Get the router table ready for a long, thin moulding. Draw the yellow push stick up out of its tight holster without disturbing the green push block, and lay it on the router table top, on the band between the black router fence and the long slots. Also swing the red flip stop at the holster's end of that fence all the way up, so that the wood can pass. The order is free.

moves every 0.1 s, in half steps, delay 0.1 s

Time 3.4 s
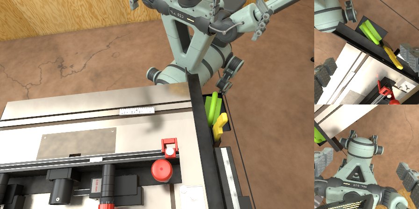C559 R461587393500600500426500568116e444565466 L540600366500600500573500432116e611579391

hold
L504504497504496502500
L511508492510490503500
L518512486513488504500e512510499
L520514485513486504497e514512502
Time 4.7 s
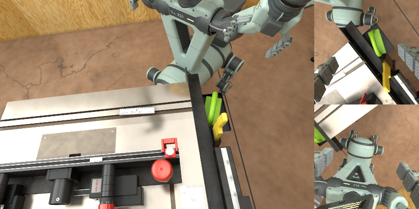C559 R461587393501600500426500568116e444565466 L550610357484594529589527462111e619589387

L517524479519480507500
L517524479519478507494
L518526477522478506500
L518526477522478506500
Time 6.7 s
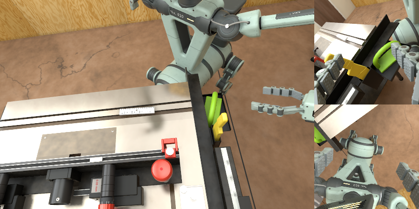C559 R461587393501600500426500568116e444565466 L561640331420537548560534573092e631610384

L497520483523476509500
L494518484523476509497
L494518486522478506500
L493518488522478506500
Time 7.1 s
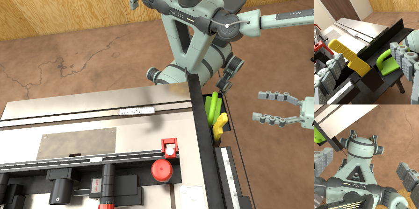C559 R461587393501600500426500568116e443565466 L560644327411524538544523587089e632611385

L493516488519478507500
L490514489519480507497
L490512489522480506500
L489510490520480505500
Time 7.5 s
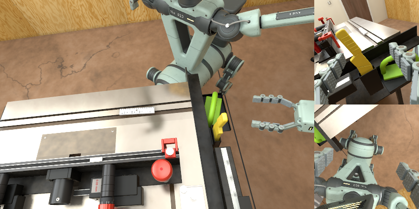C559 R461587393501600500426500568116e444565466 L558648324405514526528510596086e633611387

L491510491517480506500
L490510493517482506497
L489508495517482506500
L488506497517482506500e498488513
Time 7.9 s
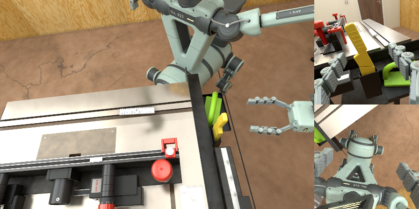C559 R461587393500600500426500568116e444565466 L556650322401507513513497599083e633610390

L488504497517484506500
L488504497515484505500
L488504497513486504500
L488502497513486504500
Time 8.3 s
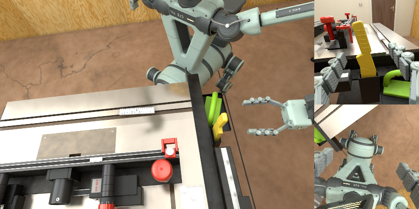C559 R461587393500600500426500568116e444565466 L553651322400502501501485599083e633608392

L492502498510490503500
hold
hold
L500498500500500500496
L496498500
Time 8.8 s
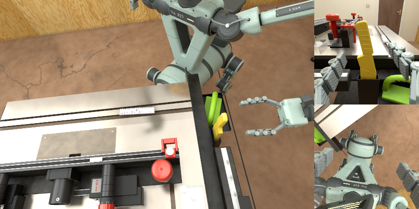C559 R461587393500600500426500568116e444565466 L552651321400500496496479598083e634607394

L489500499500500500490
L483502498
L479504499500500500493
L474504499
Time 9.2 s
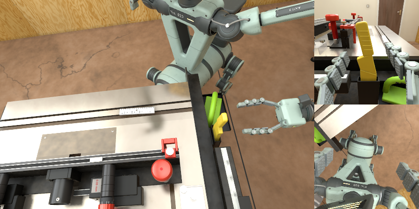C559 R461587393500600500426500568116e444565466 L550651321400500495495479598073e634607394

L470504497500500500491
L470504499
L470504499500500500491
L468504498
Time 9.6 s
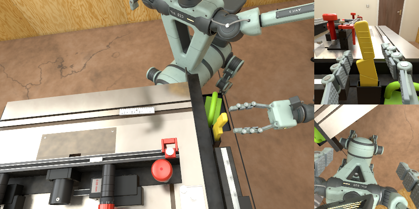C559 R461587393500600500426500568116e444565466 L544652321400500496496479598059e633609391

L470506499502500501493
L474504499
L479502499500500500497
L483502498
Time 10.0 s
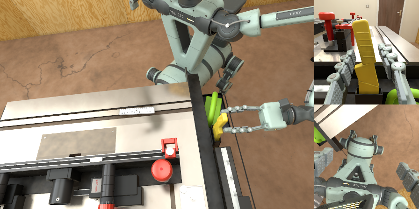C559 R461587393500600500426500568116e444565466 L537653320400500496496478598047e633611388

L487502498
hold
L498500499
hold
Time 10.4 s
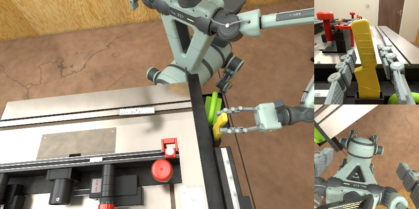C559 R461587393500600500426500568116e444565466 L534654320400500496496478598045e633612387

hold
L498500499500500500494
L496500500500500500460
L496500500500500500460
L500500500500500500460
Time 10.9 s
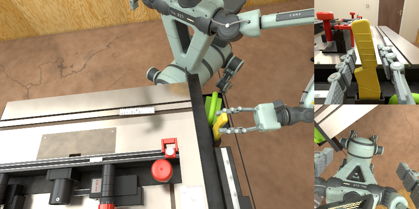C559 R461587393500600500426500568116e444565466 L533654320400500496496478598044e633612387

L500500500500500500460
L500500500500500500468
hold
hold
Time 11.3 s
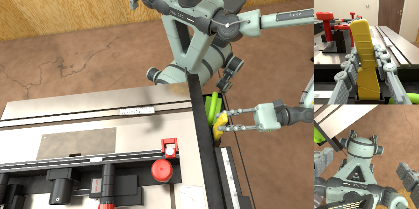C559 R461587393500600500426500568116e444565466 L533654320400500496496478598029e633612387

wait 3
L500496500
L500492500
L500488500
L500486500
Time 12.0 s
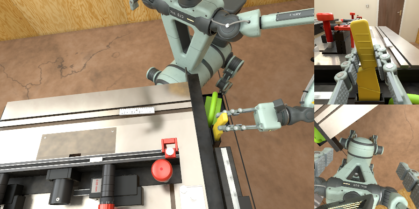C559 R461587393500600500426500568116e444565466 L533652320400500496496478598029e633612387

L500484500
L500484500
L500482500
L502482501
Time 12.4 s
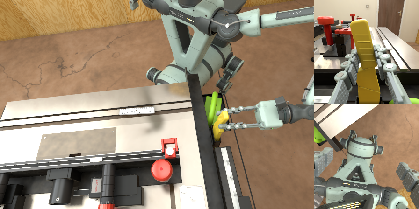C559 R461587393500600500426500568116e444565466 L533649320400500496496478598029e633611388

L500486500e497488505
L500486500
L500488500
L500490500
